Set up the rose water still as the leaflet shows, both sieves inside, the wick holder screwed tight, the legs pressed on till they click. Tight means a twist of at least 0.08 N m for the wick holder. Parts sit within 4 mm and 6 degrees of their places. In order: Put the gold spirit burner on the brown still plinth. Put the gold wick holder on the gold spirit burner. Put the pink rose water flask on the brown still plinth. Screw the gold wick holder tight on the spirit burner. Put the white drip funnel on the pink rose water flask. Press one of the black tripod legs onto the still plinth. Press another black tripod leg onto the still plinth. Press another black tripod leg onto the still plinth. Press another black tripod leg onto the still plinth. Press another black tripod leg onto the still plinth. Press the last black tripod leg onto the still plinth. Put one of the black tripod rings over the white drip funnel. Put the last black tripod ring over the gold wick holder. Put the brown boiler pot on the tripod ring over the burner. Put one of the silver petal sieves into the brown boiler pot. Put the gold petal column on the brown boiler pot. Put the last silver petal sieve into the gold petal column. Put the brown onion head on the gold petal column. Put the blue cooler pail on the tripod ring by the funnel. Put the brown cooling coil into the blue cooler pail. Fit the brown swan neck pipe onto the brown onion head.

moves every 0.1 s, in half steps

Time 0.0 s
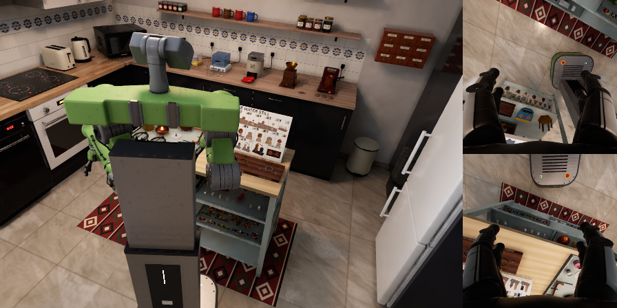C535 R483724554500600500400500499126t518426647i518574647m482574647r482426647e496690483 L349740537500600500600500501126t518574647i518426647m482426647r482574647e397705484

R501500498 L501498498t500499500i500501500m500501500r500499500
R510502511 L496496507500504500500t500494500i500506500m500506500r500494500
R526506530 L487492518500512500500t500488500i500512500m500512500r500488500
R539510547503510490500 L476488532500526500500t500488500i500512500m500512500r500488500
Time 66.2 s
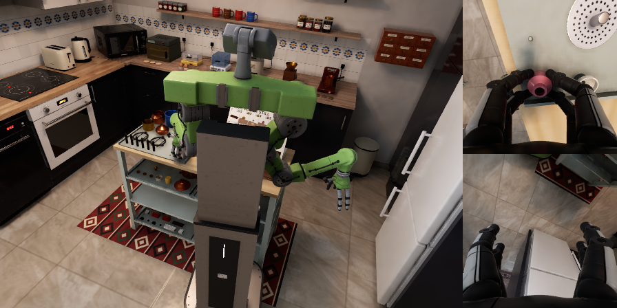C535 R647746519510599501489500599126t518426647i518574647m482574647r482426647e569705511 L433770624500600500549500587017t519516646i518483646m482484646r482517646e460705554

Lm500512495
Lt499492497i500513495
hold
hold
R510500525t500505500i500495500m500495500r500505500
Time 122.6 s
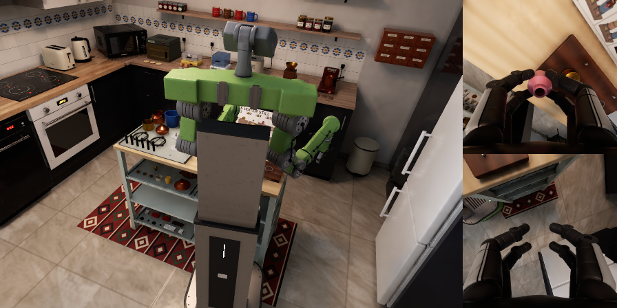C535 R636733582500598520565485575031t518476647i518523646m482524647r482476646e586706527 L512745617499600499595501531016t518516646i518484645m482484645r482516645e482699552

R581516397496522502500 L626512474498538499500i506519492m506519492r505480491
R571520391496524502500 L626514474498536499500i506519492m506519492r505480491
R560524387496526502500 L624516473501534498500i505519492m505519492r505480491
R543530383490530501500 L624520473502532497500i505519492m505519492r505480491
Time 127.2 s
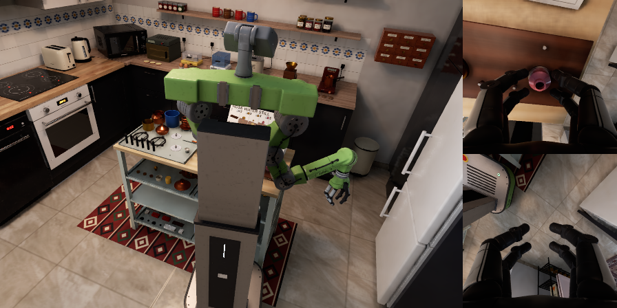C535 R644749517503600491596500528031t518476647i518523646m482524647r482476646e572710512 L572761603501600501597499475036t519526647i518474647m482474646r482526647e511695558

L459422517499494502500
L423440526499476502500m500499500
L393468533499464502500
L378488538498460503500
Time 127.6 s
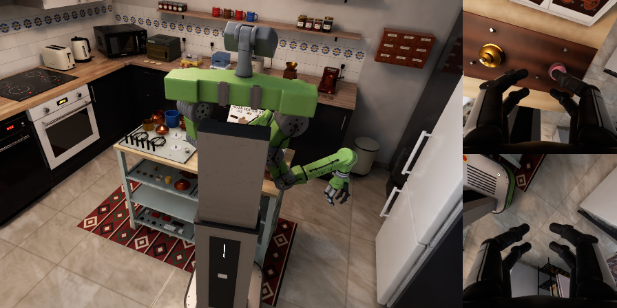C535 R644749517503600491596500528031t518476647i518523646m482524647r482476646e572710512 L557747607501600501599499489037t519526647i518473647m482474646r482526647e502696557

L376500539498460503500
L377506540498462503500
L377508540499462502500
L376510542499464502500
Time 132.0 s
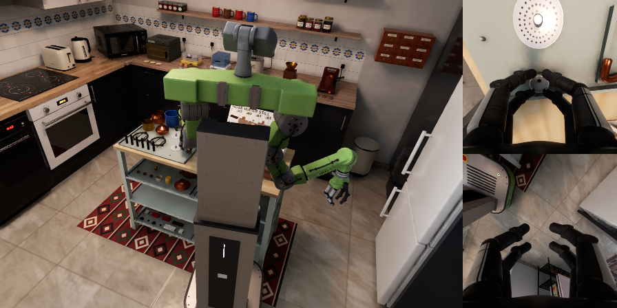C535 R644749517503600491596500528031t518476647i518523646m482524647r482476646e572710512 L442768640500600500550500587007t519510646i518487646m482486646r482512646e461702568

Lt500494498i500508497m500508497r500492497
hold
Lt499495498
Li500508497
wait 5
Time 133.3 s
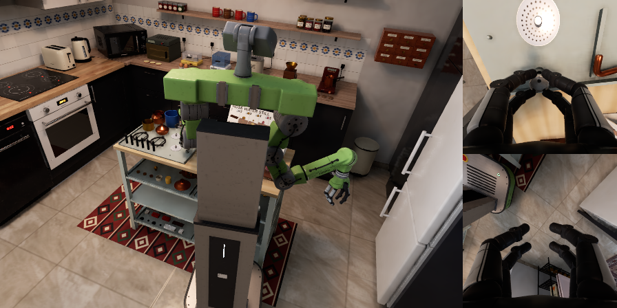C535 R644749517503600490596500528031t518476647i518523646m482524647r482476646e572710512 L444761640500600501550499587006t519510646i518487646m482486646r482512646e462701566

L587450476499518502500t499493497i500511496m500510497r500490496
L610462469497530501500t499492496i500512495m500511496r500489495
L622474464498532499500
L625480464498530499500
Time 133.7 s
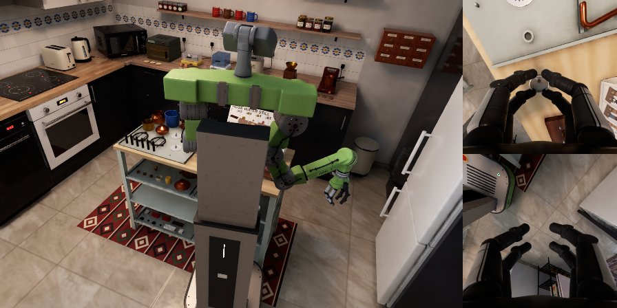C535 R644749517503600490596500528031t518476647i518523646m482524647r482476646e572710512 L464752633499600501564500577005t519509646i518488646m482486646r482511646e469701559

L628486463498530499500
L627488465497530501500
L629490466498530499500
L630490467498530499500
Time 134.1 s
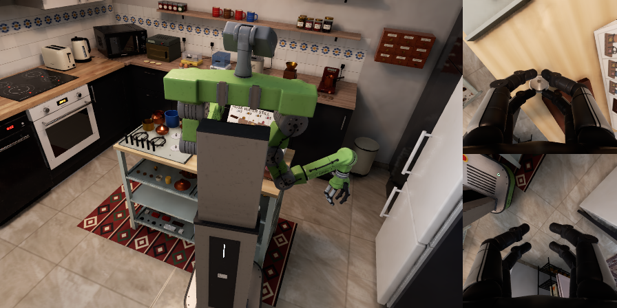C535 R644749517503600490596500528031t518476647i518523646m482524647r482476646e572710512 L489748625499600501578501562005t519509646i518488646m482486646r482511645e476701554

L630492467498530499500
L629492469498530499500
L629494469499528497500
L630496467499530497500
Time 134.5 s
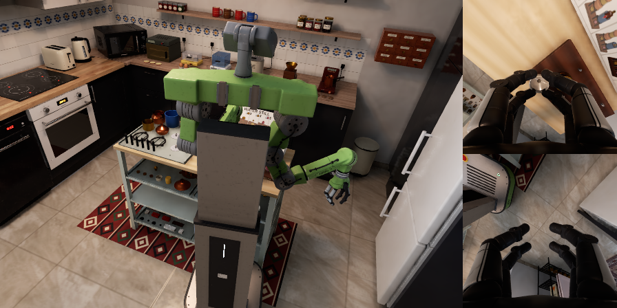C535 R644749517503600490596500528031t518476647i518523646m482524647r482476646e572710512 L515745618499600501589501545005t519509646i518488646m482486646r482511645e484700553

L630496467499530497500
L631496470498530499500
L631498470498528499500
L631500470498530499500
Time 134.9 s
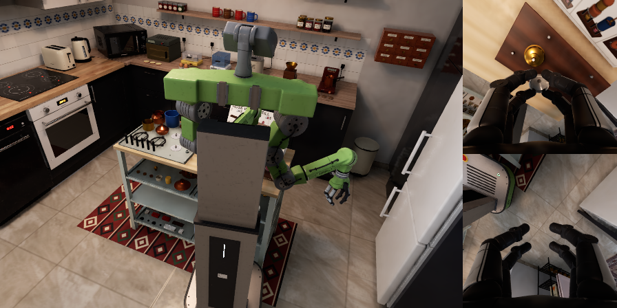C535 R644749517503600490596500528031t518476647i518523646m482524647r482476646e572710512 L541744611499600501597501525005t519509646i518488646m482486646r482511645e495697556

L629504469499532497500
L626510469499532497500
L610522473499526497500
L587534480499516497500
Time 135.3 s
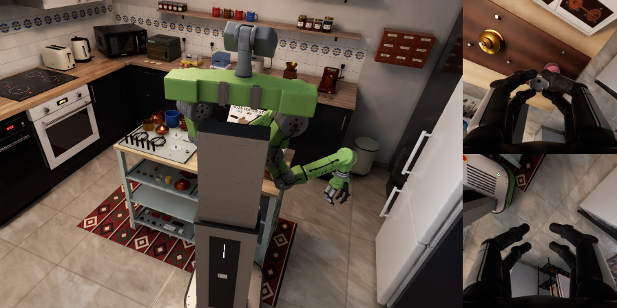C535 R644749517503600490596500528031t518476647i518523646m482524647r482476646e572710512 L566745604499600500600501504005t519509646i518488646m482486646r482511645e509693558

L553544490499508497500
L524544498
L508530502
hold
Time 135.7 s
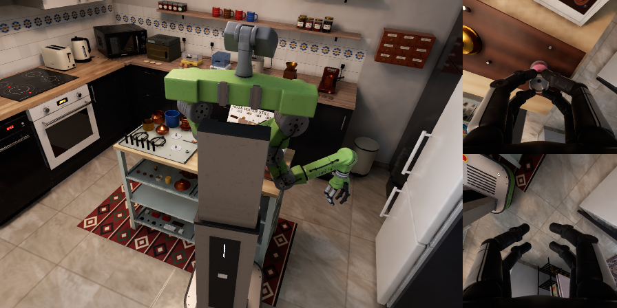C535 R644749517503600491596500528031t518476647i518523646m482524647r482476646e572710512 L572752602499600499600501501005t519509646i518488646m482486646r482511645e513693559

Lt500496498i500508497m500508497r500494498
hold
hold
R503504502 L503510502t499495498m500507497
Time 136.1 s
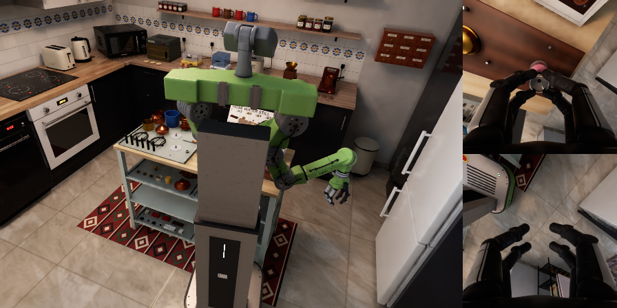C535 R644749517503600491596500528031t518476647i518523646m482524647r482476646e572710512 L572752602500600500600500501006t519510646i518488646m482486646r482512646e512693559

L503514502
L503516502
L505514503
L505514503
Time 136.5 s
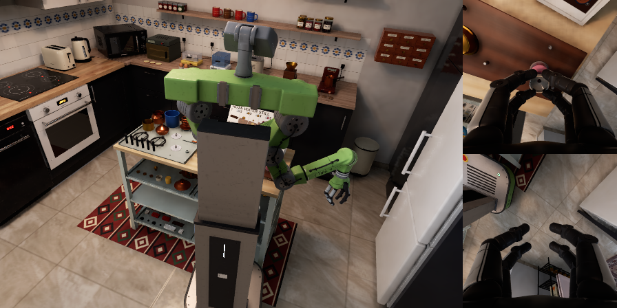C535 R644749517503600491596500528031t518476647i518523646m482524647r482476646e572710512 L572754602500600500600500501006t519510646i518488646m482486646r482512646e512694559

L504516505
L502516504
L503514502
L503514502
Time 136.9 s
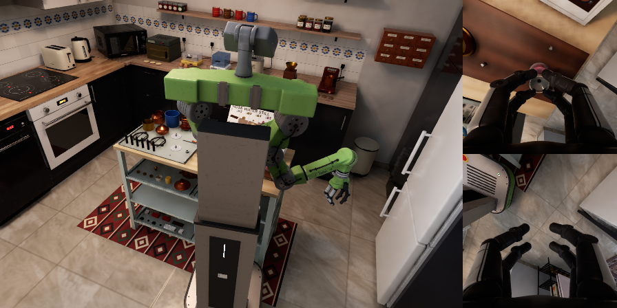C535 R644749517503600491596500528031t518476647i518523646m482524647r482476646e572710512 L572757602500600500600500501006t519510646i518488646m482486646r482512646e512694559

L505514503
L505516503
L503514502
L503512502
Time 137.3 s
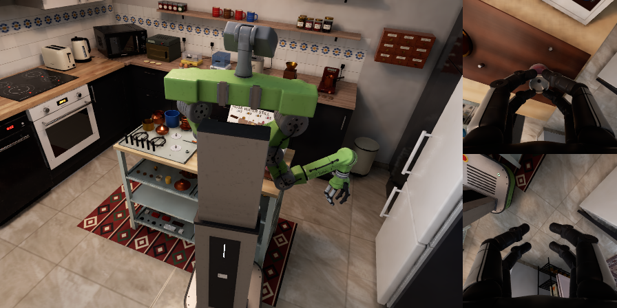C535 R644749517503600491596500528031t518476647i518523646m482524647r482476646e572710512 L572758602500600500600500501006t519510646i518488646m482486645r482512646e512695559

Lt499494498i501509496m501509497r501492497
Lt499493498i501510496m501510497r501491497
Lt500492497i501511495m501511496r501489496
hold
L503508502
L503506502t499495498i500508497m500508497r500492497
Lt500498499i500503499m500503499r500497499
Lt500501500i500499500m500499500r500501500
Lt500501500i500499500m500499500r500501500
Lt500502500i500499500m500498500r500502500
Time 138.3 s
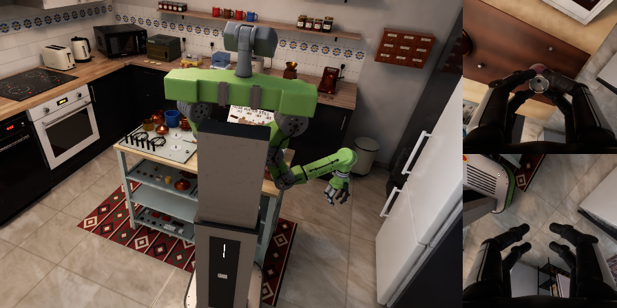C535 R644749517503600491596500528031t518476647i518523646m482524647r482476646e572710512 L572758602500600500600500501009t519511646i518486646m482485646r482513646e512695559

L502506504t500503500i500498500m500498500r500502500
Lt499508500i500494500m500494500r500506500
Lt499514500i500488500m500488500r500512500
Lt499511500i500488500
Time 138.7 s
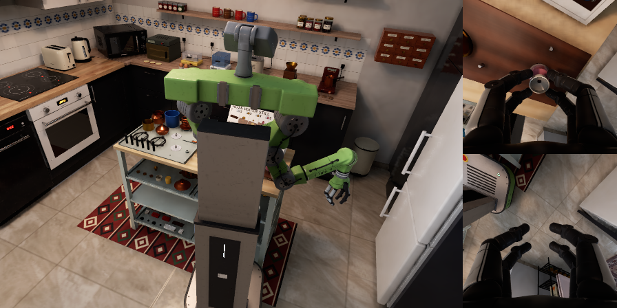C535 R644749517503600491596500528031t518476647i518523646m482524647r482476646e572710512 L572758603500600500600500501027t518521646i518479646m482477646r482520646e512695559

L503504502t500506501i500494501m500494501r500506501
L503500502i500499501m500500501
L502480504t500499500m500503500
L496456507t500497500i500502500m500502500r500498500
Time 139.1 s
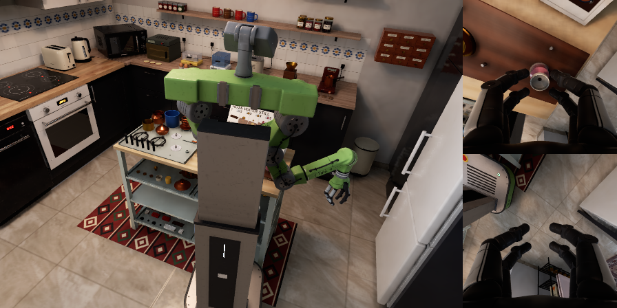C535 R644749517503600491596500528031t518476647i518523646m482524647r482476646e572710512 L572755603500600500600500501033t518524647i518475647m482475646r482524647e512694558

L467442520t500496500i500504500m500505500r500496500
L436444531500496500500t500497499i500505499m500503500r500495499
L421456538502474501500t500493498i500510497m500509498r500490497
L418468539502450501500t500499500i500501500m500500501r500499500
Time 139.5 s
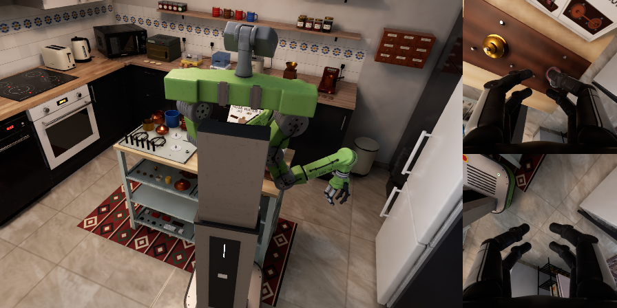C535 R644749517503600491596500528031t518476647i518523646m482524647r482476646e572710512 L559744608501600501599499512020t518518646i518482645m482481646r482517645e505695558

L413476539500436500500t500501501m500500501
L408478543500432500500t500503501m500498501
L398478548502430501500
L389480552502430501500
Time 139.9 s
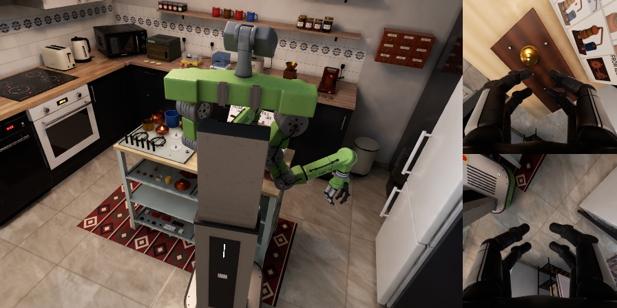C535 R644749517503600491596500528031t518476647i518523646m482524647r482476646e572710512 L538738617502600503582497557025t518520647i518479647m482479647r482520647e495696558

L382482552502430501500
L378482550502432501500
L377482544503432499500
L375484541503432499500
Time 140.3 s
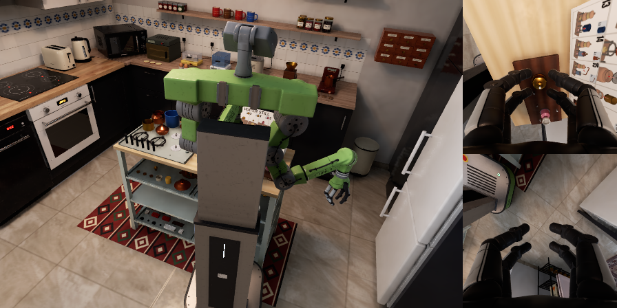C535 R644749517503600491596500528031t518476647i518523646m482524647r482476646e572710512 L513733626502600506546494588025t518521647i518479647m482479647r482520647e485697559

L373486535500432500500
Re489502498 L373488528500432500500e454488484
L372488523502432501500
L370490514502430501500
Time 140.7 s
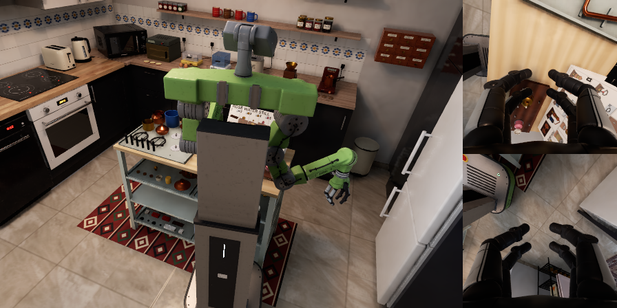C535 R644749517503600491596500528031t518476647i518523646m482524647r482476646e572711512 L486730631500600507500493600025t518521647i518479647m482479647r482520647e477696558

L368492506502428501500
L368492502502428501500
L368494494502430501500
L378496489502434501500
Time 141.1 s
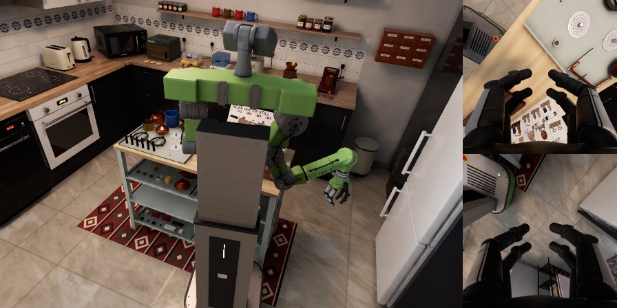C535 R644749517503600491596500528031t518476647i518523646m482524647r482476646e572711512 L458728630498600508452492587025t518521647i518479647m482479647r482520647e469696557

L423500493501456503500
L471502498
hold
Le499478474
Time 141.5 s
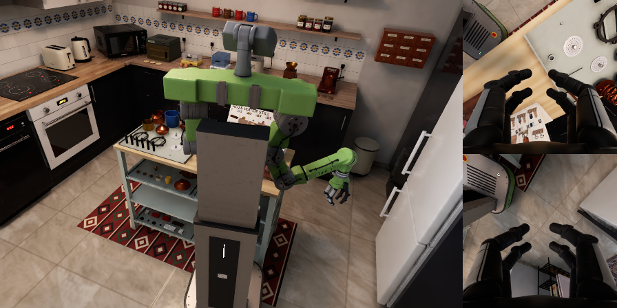C535 R644749517503600491596500528031t518476647i518523646m482524647r482476646e572711512 L451727629496600508441491580025t518521647i518479647m482479647r482520647e466696557

Le499478474
Le499478474
hold
hold
L451502491500472500500
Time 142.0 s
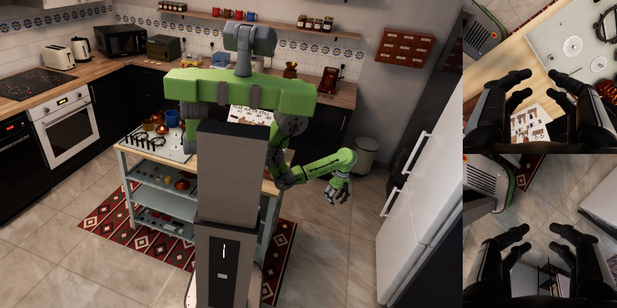C535 R644749517503600491596500528031t518476647i518523646m482524647r482476646e572711512 L451727629495600508441491580025t518521647i518479647m482479647r482520647e466696557

L399500478503446499500
L372500469503432499500
L371502466502432501500
L374502461502432501500
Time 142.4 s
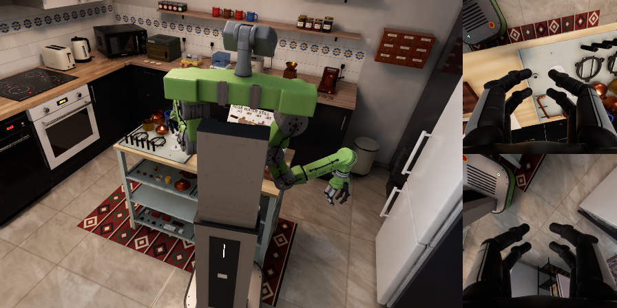C535 R644749517503600491596500528031t518476647i518523646m482524647r482476646e572711512 L428727623493600507413491548025t518521647i518479647m482479647r482520647e459697556

L378502458502432501500
L379504457502432501500
L378504454502434501500
L380504451505436503500
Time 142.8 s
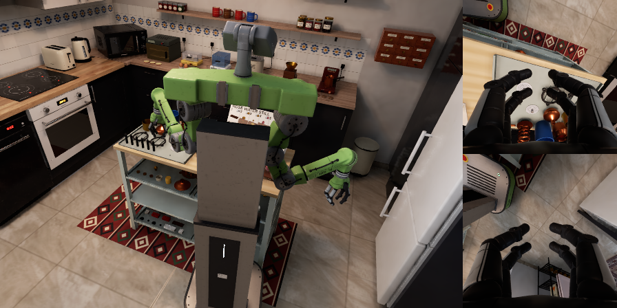C535 R644749517503600491596500528031t518476647i518523646m482524647r482476646e572711512 L402727614491600505400491502025t518521647i518479647m482479647r482520647e449697556

L381506446507436504500
L382506440507438504500
L385506439507440504500
L386508438507440504500
